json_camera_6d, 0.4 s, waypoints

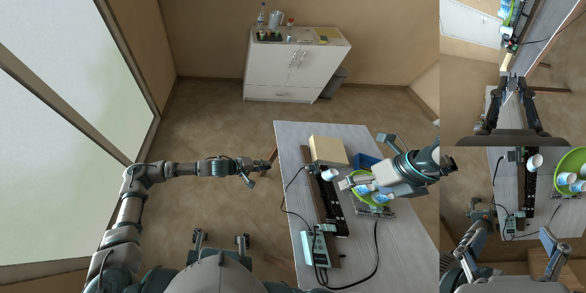R 396 119 421, 0 54 84, 100 8 -5, 96. L 205 85 667, 94 1 34, -23 76 61, 20. Base. Head 6 57. Camera 714, 0 -54 -84
{"right": {"position": [0.396, 0.119, 0.421], "rotation": [0.098, -0.839, 0.535, 0.995, 0.082, -0.053], "gripper": 0.096}, "left": {"position": [0.205, 0.085, 0.667], "rotation": [0.259, 0.647, -0.717, -0.227, 0.762, 0.606], "gripper": 0.020}, "base": [0.000, 0.000, 0.000], "head": [0.098, 1.001]}

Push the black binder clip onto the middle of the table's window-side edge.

{"right": {"position": [0.396, 0.119, 0.421], "rotation": [0.098, -0.839, 0.535, 0.995, 0.083, -0.052], "gripper": 0.096}, "left": {"position": [0.251, 0.126, 0.672], "rotation": [-0.059, 0.829, -0.557, -0.018, 0.557, 0.831], "gripper": 0.000}, "base": [0.000, 0.000, 0.000], "head": [0.097, 1.000]}
